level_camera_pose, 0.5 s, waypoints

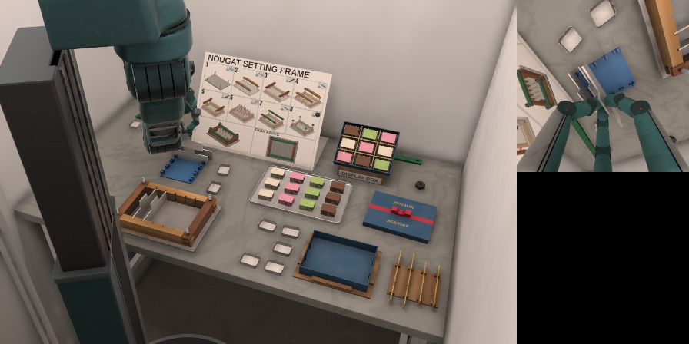R -230 891 1277, 0 100 0, -99 0 -16, 1, tips 0 -8 152, 10 6 153, -7 4 152. Base. Camera 1012, 0 63 78, 100 0 0
R443723569500600500401500484001t500500500i500500500m500500500 B500500500

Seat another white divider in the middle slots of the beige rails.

R443723569500600500401500484000t500506497i491495495m508495495 B500500472
